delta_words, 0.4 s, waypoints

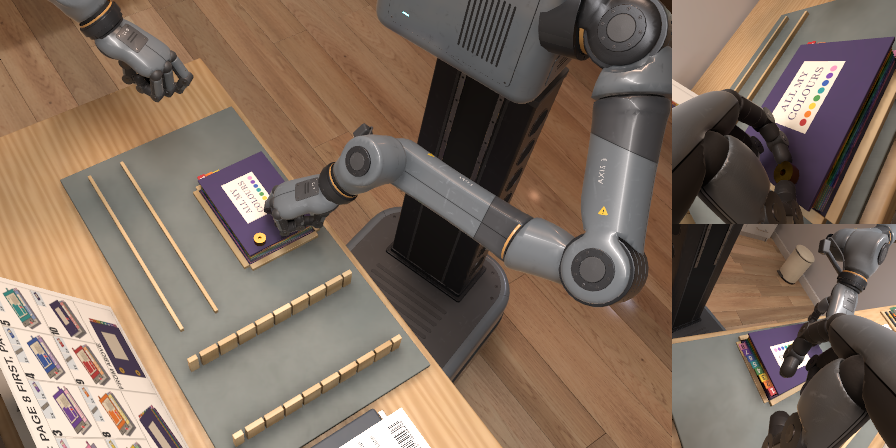R -231 916 863, 0 100 0, 93 0 -36, 18, tips 17 22 108, 26 70 109, 6 44 75, -13 40 66. L -2 1046 699, -2 100 -1, 100 2 3, 6, tips 17 -29 108, 25 -58 109, 6 -45 64, -13 -42 57. Camera 1091, 5 83 56, 100 -6 0

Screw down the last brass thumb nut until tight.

R near 1 tipaway 0 close 1t500500500i500501500m500500500r500500500 L left 1 down 1 cw 16 close 6t500497498i499507496m500500501r500500500
